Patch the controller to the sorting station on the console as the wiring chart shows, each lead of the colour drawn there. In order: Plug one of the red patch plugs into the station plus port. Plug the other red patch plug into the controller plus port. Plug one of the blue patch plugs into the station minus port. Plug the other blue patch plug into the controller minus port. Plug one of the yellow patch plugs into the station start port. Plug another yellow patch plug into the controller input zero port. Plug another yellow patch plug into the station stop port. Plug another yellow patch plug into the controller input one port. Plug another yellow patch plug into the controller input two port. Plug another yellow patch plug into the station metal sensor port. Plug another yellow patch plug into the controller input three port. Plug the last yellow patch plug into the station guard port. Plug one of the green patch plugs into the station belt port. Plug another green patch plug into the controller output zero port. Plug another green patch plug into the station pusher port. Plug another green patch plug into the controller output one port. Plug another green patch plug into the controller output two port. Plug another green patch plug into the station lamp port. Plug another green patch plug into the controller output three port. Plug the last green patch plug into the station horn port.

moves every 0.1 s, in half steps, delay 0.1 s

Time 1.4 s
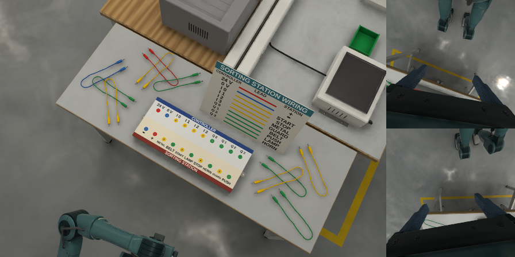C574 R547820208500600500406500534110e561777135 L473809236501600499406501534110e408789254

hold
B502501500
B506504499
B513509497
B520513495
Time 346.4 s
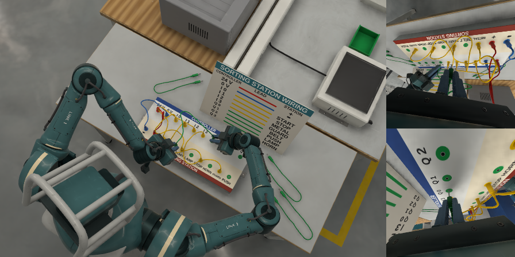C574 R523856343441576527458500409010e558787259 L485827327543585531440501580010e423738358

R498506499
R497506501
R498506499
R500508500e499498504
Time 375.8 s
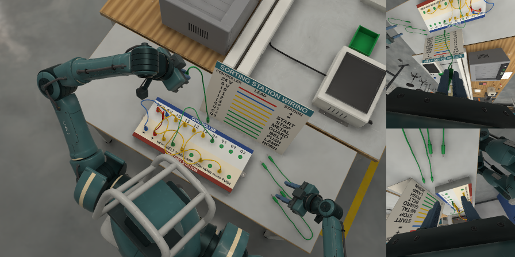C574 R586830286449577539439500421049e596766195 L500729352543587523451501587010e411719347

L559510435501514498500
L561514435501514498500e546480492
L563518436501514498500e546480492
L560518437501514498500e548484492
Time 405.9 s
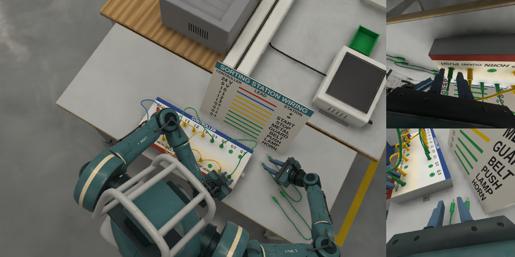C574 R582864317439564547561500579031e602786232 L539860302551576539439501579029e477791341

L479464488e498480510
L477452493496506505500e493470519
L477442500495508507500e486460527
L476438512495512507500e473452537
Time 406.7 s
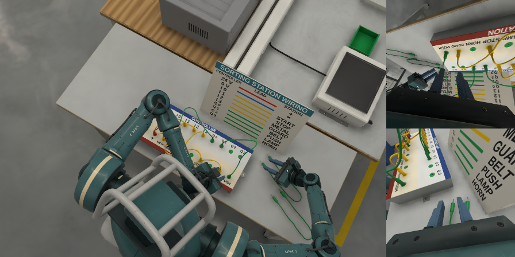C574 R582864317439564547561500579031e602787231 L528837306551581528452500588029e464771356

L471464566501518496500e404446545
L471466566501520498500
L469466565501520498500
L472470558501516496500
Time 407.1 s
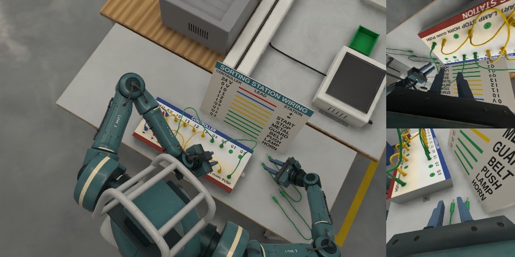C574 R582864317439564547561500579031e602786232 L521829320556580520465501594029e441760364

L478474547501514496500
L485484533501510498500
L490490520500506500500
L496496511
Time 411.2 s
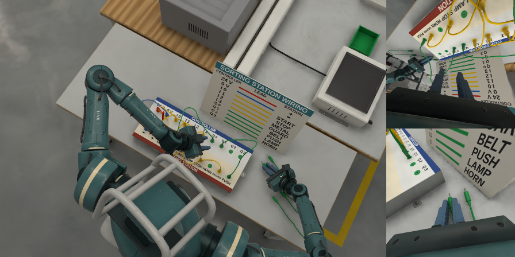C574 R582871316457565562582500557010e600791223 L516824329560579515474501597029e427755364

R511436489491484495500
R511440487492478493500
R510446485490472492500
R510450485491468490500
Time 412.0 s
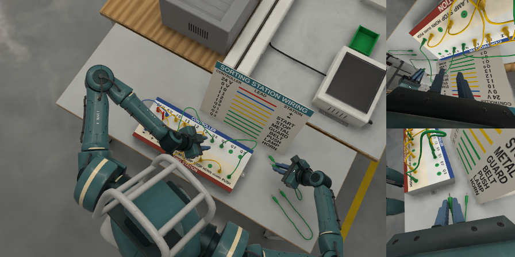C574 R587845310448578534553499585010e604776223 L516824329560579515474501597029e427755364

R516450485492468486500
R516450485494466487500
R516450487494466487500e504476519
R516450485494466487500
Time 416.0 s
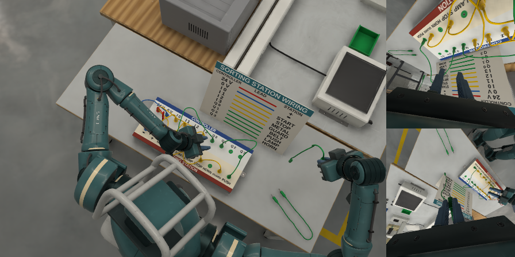C574 R599756299487595529408500460010e604752224 L516824329560579515474501597029e427756364

R491476496509464505500e499492504
R489476496509466505500
R489474496509466505500
R491474496508464507500
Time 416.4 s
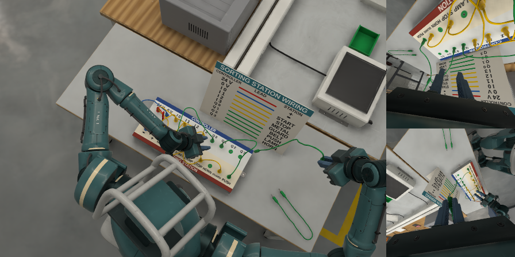C574 R596751298474592531422499437010e603751225 L516824329560579515474501597029e427756364

R491476496507464509500
R491478496506468507500e497482507
R491480496506474507500e494474498
R493484497504480506500e495478496
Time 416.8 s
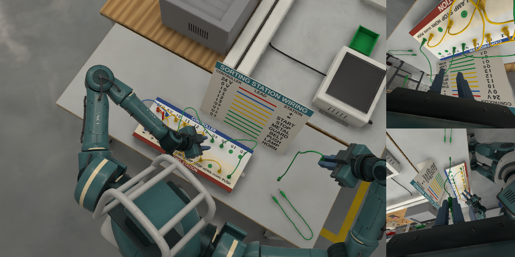C574 R595745297462588527441499419010e603748228 L516824329560579515474501597029e427755364

R496492499503488503500e496486499
hold
hold
hold
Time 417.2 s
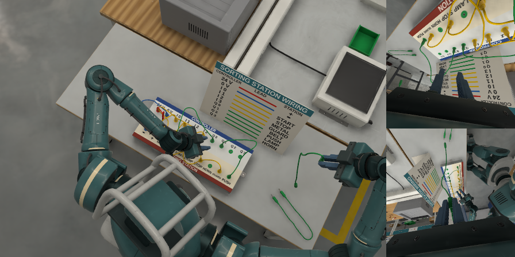C574 R594743296457587525450500413010e602745227 L516824329560579515474501597029e427756364

hold
hold
hold
R501500498
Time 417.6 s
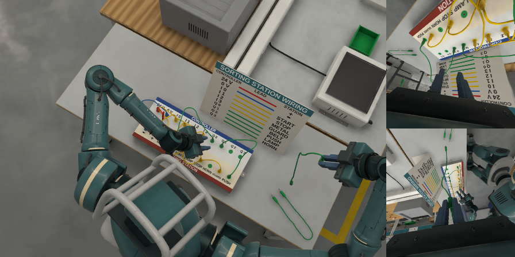C574 R594743296457587525450500414010e602745227 L516824329560579515474501597029e427756364

R501500498500498500500
hold
hold
hold
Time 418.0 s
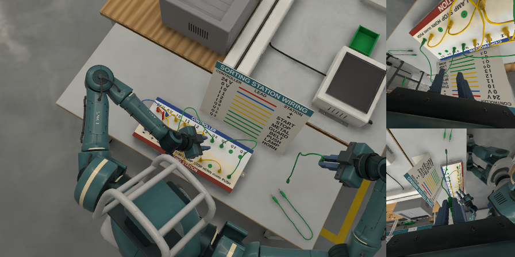C574 R594743296457587525451500413010e602745227 L516824329560579515474501597029e427756364

hold
hold
hold
hold
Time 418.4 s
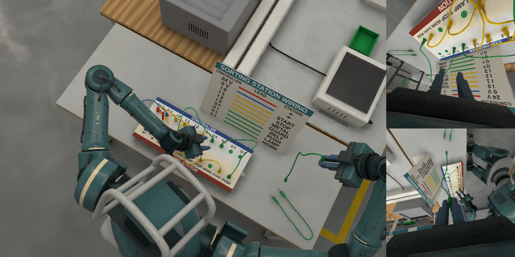C574 R594743296457587525451500413010e602745227 L516824329560579515474501597029e427756364

hold
hold
hold
hold
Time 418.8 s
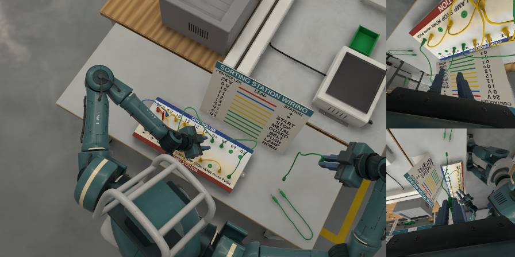C574 R594743296457587525451500413010e602745227 L516824329560579515474501597029e427756364

hold
hold
hold
hold
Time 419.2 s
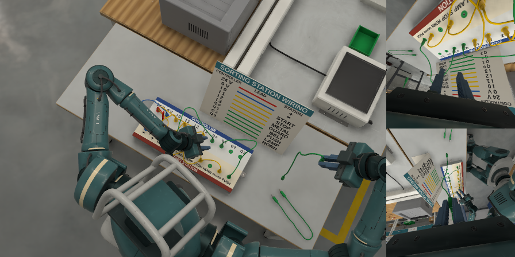C574 R594743296457587525451500413010e602745227 L516824329560579515474501597029e427756364

hold
B498502500
B493508500
B486516500
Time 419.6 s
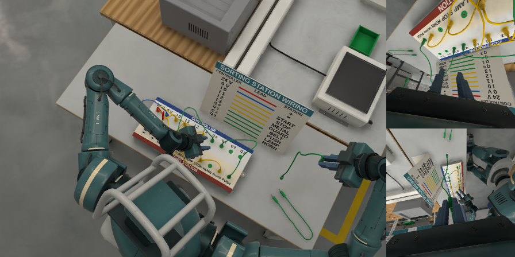C574 R593743296456587525451500413010e601745227 L515824329559579515474501597029e425756364

B479523500
B475527500
B474529501
B476527501
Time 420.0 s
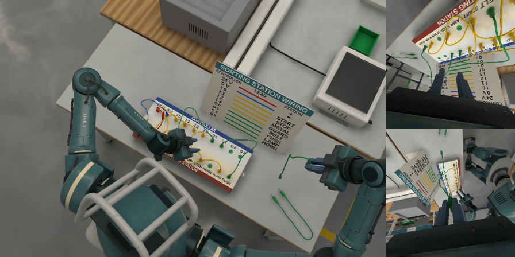C574 R579743293457587525451500413010e586745224 L501824326560579515474501597029e411756361

B480523500
B486515500
B494506500
hold
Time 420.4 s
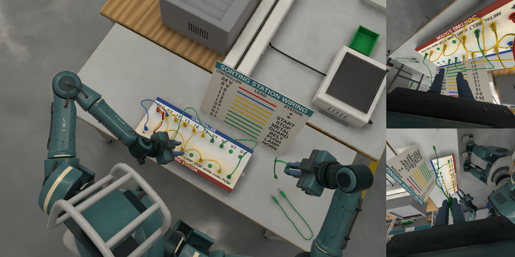C574 R568743291457587525451500413010e577745222 L490823324560579515474501597029e401756359

hold
hold
hold
hold
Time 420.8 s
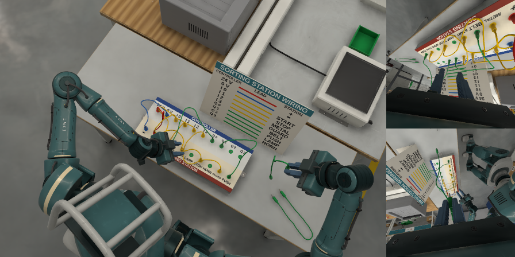C574 R569743291456587525451500413010e577745222 L490824324559579515474501597029e402756359

hold
hold
hold
hold
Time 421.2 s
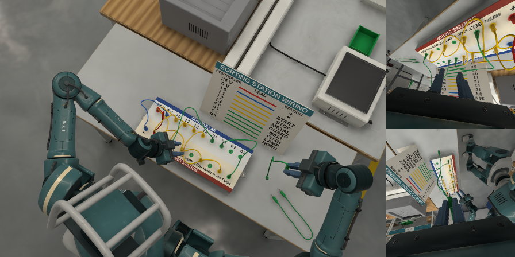C574 R568743291457587525451500413010e577745222 L490824324559579515474501597029e402756359

hold
L500500500500500500520
hold
hold
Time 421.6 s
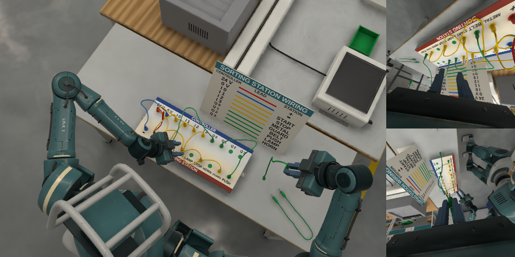C574 R568743291457587525451500413010e577745222 L490824324560579515474501597033e401756358

hold
hold
R499500502
R497500503
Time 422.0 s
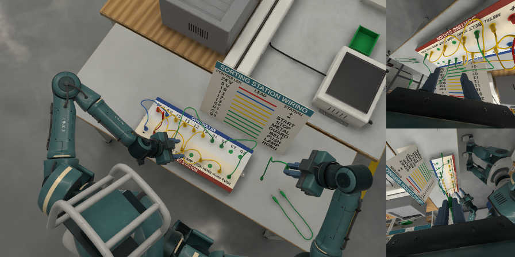C574 R568743291457587525451500413010e577745222 L490824324560579515474501597049e401756358

R496500505
R493500508
R489500511
R486500514
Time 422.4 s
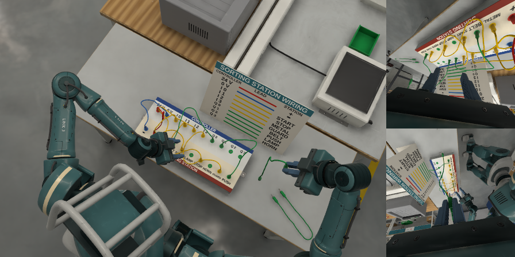C574 R567743292457587525451500413010e577745223 L490824324560579515474501597049e401756358

R485502518
R481502523
R477500528
R471500532
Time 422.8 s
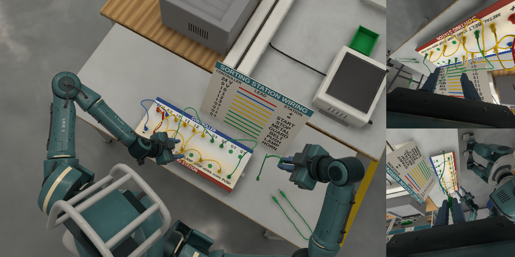C574 R564744295457587525451500413010e577745225 L490824324559579515474501597049e401756358

R467500537
R463500542e495486526
R460500549501500503500
R459500551
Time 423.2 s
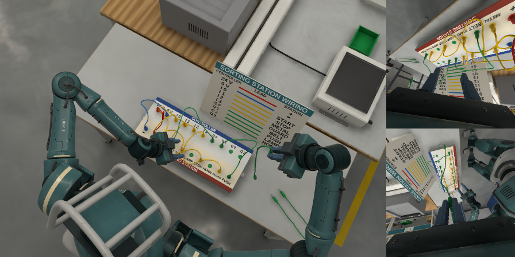C574 R557744303457587524451500413010e576743230 L490824324559579515474501597049e401756358

R459500553
R457500552
R456500549
R456500548
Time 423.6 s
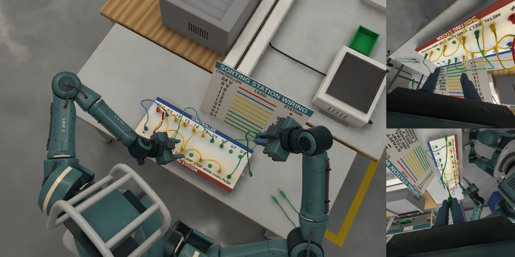C574 R547744314456586525451500413010e574740239 L490824324559579515474501597049e401756358

R459500546e487484536
R463500542e486484531
R467498537
R472498534
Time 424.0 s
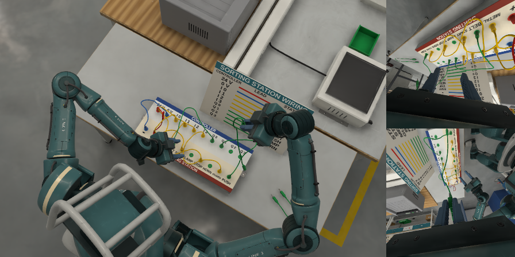C574 R538744324456586524451500413010e571737248 L490823324560579515474501597049e402755359

R476500529
R480500525
R485500518501502503500
R487500512
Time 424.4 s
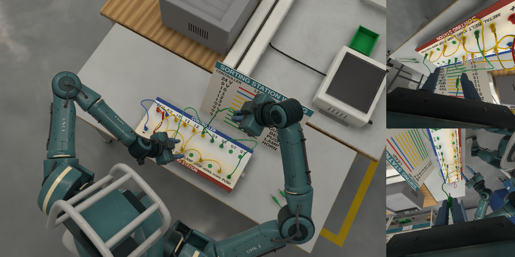C574 R532744331456586525451500413010e568736254 L490824324559579515474501597049e402755359

R491502507500500500500
R493502506
R496500505
hold
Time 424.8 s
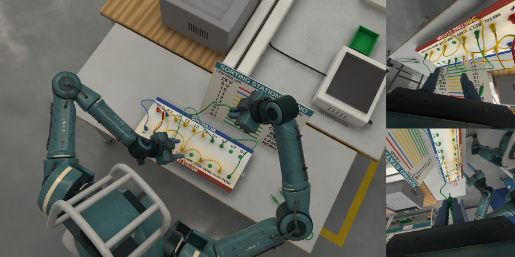C574 R530744333455586525450499413010e567736256 L490824324560579515474501597049e402755359

hold
hold
hold
hold
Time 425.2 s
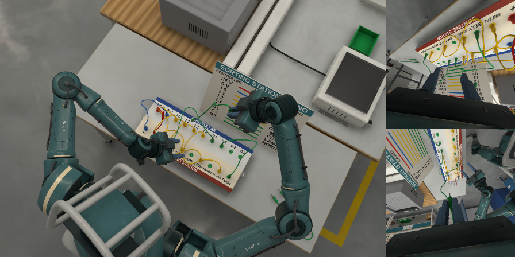C574 R530744333455586525450499413010e567736256 L490824324560579515474501597049e401755359

hold
hold
hold
hold
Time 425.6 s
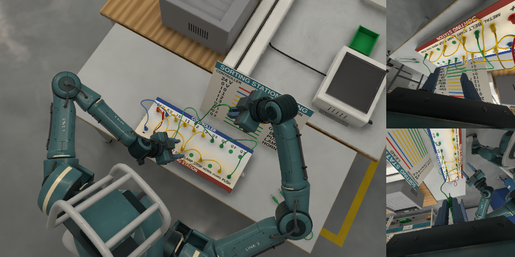C574 R530744333455586525450499413010e567736256 L490824324560579515474501597049e401755359

hold
hold
hold
hold
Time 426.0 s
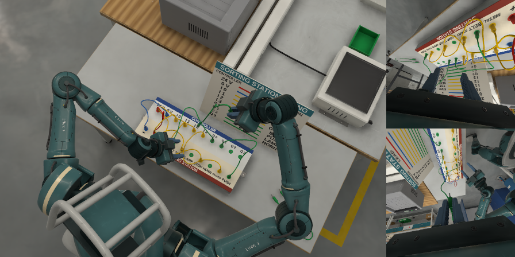C574 R530744333455586525450499413010e567736256 L490824324560579515474501597049e401755359

hold
hold
hold
hold
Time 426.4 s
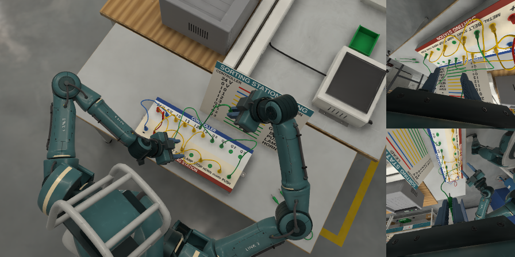C574 R530744333455586525450499413010e567736256 L490824324560579515474501597049e401755359

hold
hold
hold
hold
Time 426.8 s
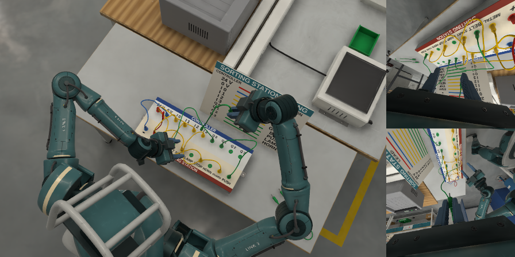C574 R530744333455586525450499413010e567736256 L490824324560579515474501597049e401755359

hold
hold
hold
hold
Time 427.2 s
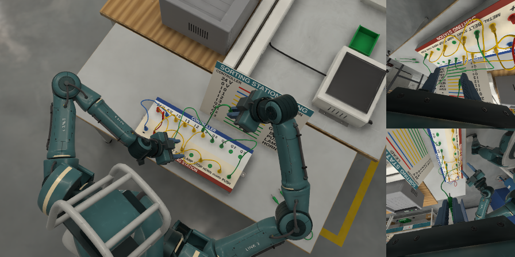C574 R530744333455586525450499413010e567736256 L490824324560579515474501597049e401755359

hold
hold
hold
hold
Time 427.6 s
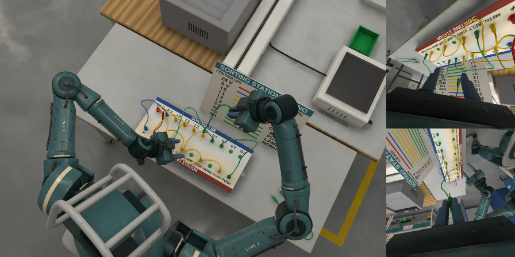C574 R530744333455586525450499413010e567736256 L490824324560579515474501597049e401755359

hold
hold
hold
hold
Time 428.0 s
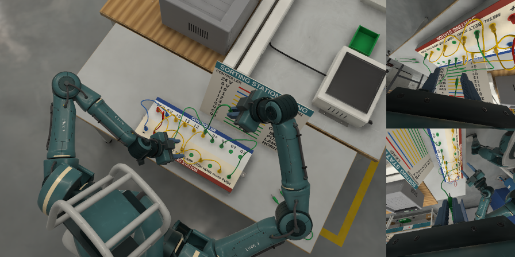C574 R530744333455586525450499413010e567736256 L490824324560579515474501597049e401755359

hold
hold
hold
hold
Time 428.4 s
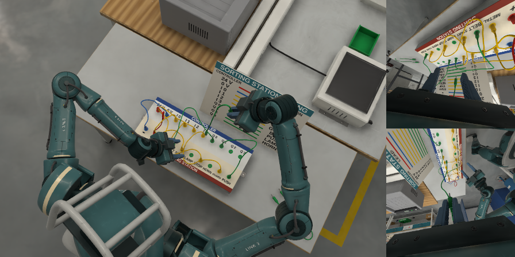C574 R530744333455586525450499413010e567736256 L490824324560579515474501597049e401755359

hold
hold
hold
hold
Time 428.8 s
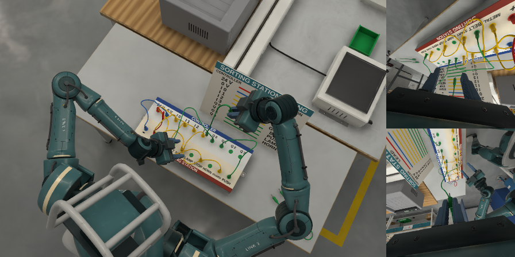C574 R530744333455586525450499413010e567736256 L490824324560579515474501597049e401755359

hold
hold
hold
hold
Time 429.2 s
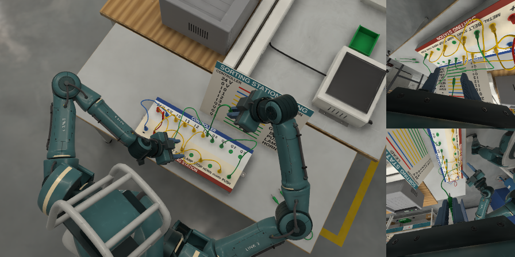C574 R530744333455586525450499413010e567736256 L490824324560579515474501597049e401755359

hold
hold
hold
hold
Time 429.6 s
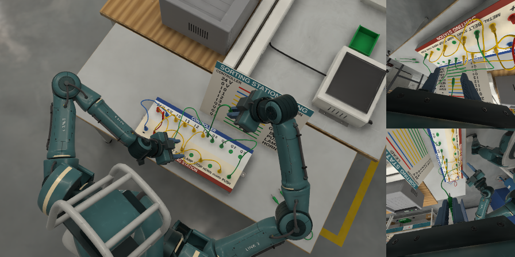C574 R530744333455586525450499413010e567736256 L490824324560579515474501597049e401755359

hold
hold
hold
hold
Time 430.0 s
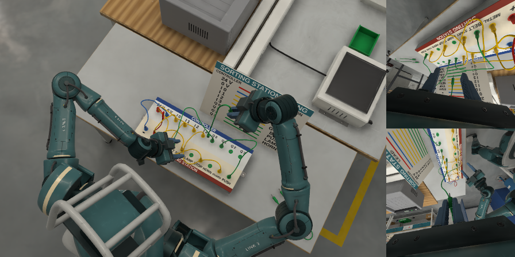C574 R530744333455586525450499413010e567736256 L490824324560579515474501597049e401755359

hold
hold
hold
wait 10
L507502503500500500484
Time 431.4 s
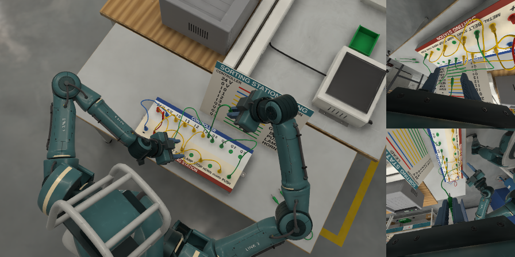C574 R530744333455586525450499413010e567736256 L490824324560579515474501597049e401755359

L514504508501498498500
R502500501 L525506514501496498500
L535510520501496498500
L541510522501496496500
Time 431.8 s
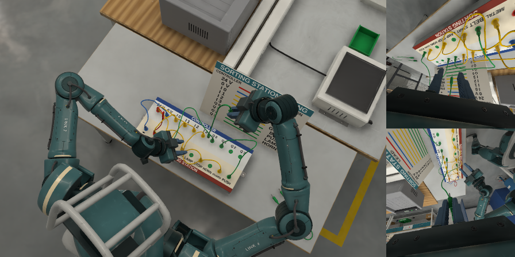C574 R530744333455586525450500413010e567736256 L494825326560578517472501596033e404757359

L543510523501496496500
L545512523501494496500
L544512525501494496500e531510497
L542512524501496496500e529508496
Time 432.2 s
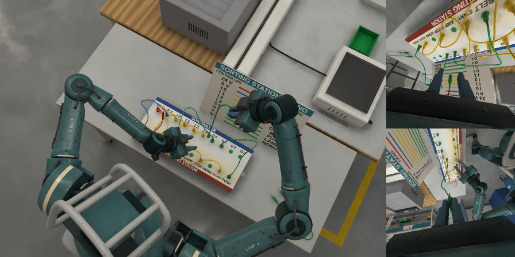C574 R530744333455586525450499413010e567736256 L505828332561576520468500595033e412760358

L541510522501496496500e527508497
L538508519
L534504517501498498500
L530504511
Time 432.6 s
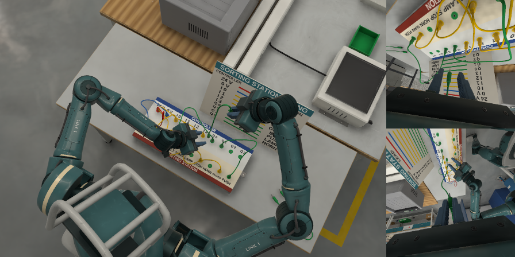C574 R530744333455586525450500413010e567735256 L512829336562575522467500594033e416761358

L528500511
L521498506
L514498503
L508500501
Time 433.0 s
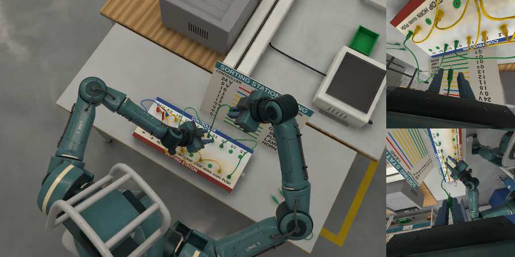C574 R530744333455586525450499413010e567735256 L518829338562575522466500594033e421762357

hold
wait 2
L499500502500500500467
hold
hold
